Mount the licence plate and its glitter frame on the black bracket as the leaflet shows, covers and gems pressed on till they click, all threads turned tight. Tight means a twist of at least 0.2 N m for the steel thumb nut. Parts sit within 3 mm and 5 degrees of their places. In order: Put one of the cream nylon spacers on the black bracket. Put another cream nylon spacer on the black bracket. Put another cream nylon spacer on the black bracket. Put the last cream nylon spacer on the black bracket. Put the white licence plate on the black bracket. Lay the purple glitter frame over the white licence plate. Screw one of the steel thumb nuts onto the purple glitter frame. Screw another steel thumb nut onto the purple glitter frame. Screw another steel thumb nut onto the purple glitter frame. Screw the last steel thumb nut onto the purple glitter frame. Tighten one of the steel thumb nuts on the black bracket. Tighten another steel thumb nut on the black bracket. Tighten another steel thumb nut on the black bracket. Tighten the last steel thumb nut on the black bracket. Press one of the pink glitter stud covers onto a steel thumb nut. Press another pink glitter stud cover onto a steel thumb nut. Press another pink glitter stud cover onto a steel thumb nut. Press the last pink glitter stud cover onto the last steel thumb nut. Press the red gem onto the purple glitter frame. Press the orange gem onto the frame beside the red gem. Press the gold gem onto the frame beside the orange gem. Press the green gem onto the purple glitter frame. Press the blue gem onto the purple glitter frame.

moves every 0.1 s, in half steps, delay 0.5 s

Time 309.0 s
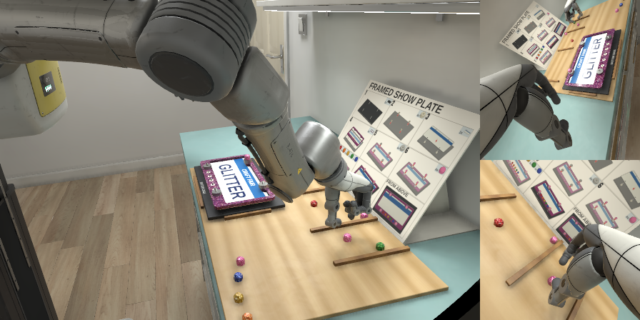C523 R549614420501600500584499554014t516529622i518572624m507547580r489544571e488508349 L451573557500600500416500554018t516473622i517425624m507453580r489457572e350496596

hold
hold
R497500500
hold
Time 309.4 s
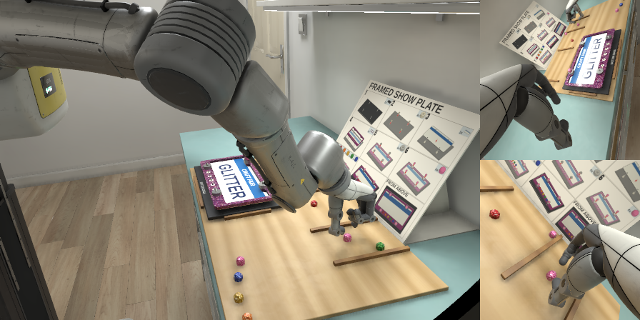C523 R550616418501600500584499554014t516529622i518572624m507547580r489544571e487512347 L451573557500600500416500554018t516473622i517425624m507453580r489457572e350496595

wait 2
R500510500
R502522499
R500526500
R499524498
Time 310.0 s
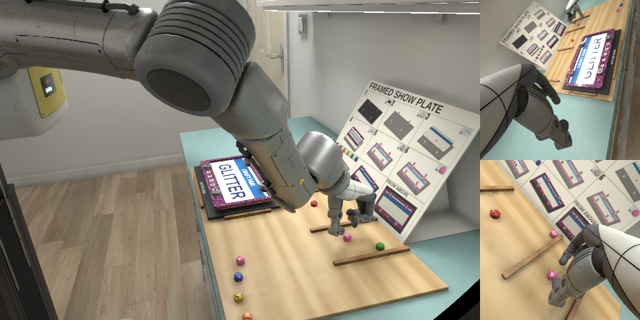C523 R550616418501600500584499554014t516529622i518572624m507547580r489544571e487512347 L451573557500600500416500554018t516473622i517425624m507453580r489457572e350496595

R500516497
R499508498
hold
hold
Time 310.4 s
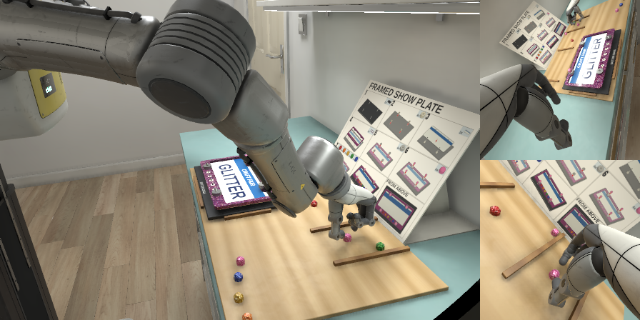C523 R550619418501600500584499554014t516529622i518572624m507547580r489544571e487514348 L451573557500600500416500554018t516473622i517425624m507453580r489457572e350496595

hold
Rt500503500i500497500
Rt501504500i501496500
Rt501504500i501496500
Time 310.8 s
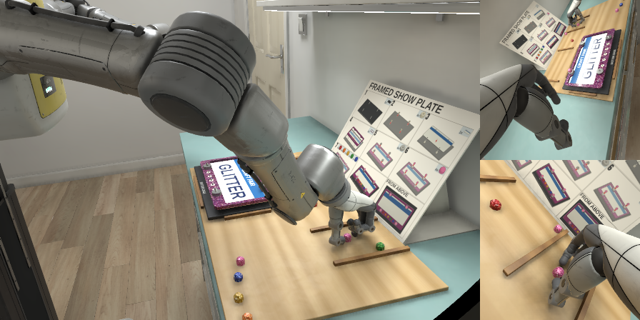C523 R550623418501600500584499554014t516529622i518572623m507547580r489544571e487518349 L451573557500600500416500554018t516473622i517425624m507453580r489457572e350496595

Rt501504500i501495500
Rt501504500i500496500
Rt501504500i500496500
Rt500504500i500495500
Rt499500500i500499500
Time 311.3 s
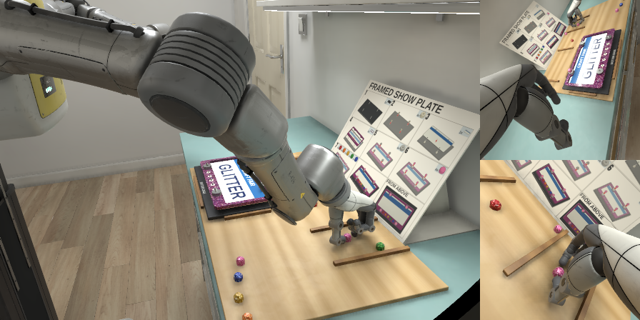C523 R550622419501600500584499554010t517532622i518570623m507547580r489544571e487518349 L451573557500600500416500554018t516473622i517425624m507453580r489457572e350496595

Rt500502499i501496498m500500499r500500499
Rt500505498i501494497m500500497r500500497
Rt500506498m500500496
Rt500506498i501494498r500500497
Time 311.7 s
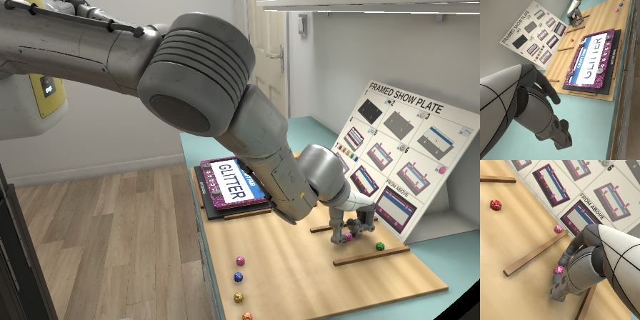C523 R550622419501600500584499554005t517537622i518568624m507547580r489544571e487518349 L451573557500600500416500554018t516473622i517425624m507453580r489457572e350496595

Rt500505498m500500497r500500497
Rm500500497r500500497
Rt500505499m500500497r500500497
R499496498t500505499m500500497r500501497
R499490498
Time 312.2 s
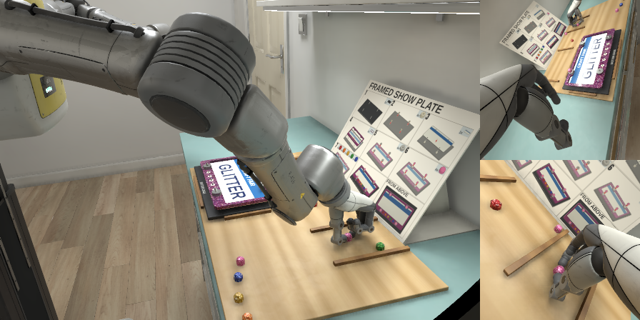C523 R550623419501600500584499554003t518537622i518567623m507547577r489544569e487518349 L451573557500600500416500554018t516473622i517425624m507453580r489457572e350496595

R496472501t500506498m500500497r500501497
R490450506
R474442525
R450452552501500502500t500506498m500501498r500501499e512462516
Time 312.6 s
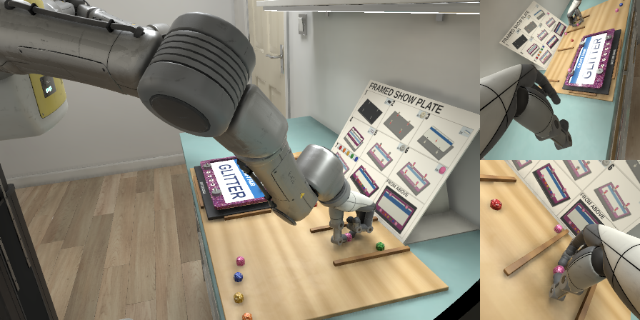C523 R550623418501600500584499554003t518538621i519566623m507547573r489544565e487518349 L451573557500600500416500554018t516473622i517425624m507453580r489457572e350496595

R433468569e513476524
R428482576e514494531
R425490579e515506538
R425492579e517508546
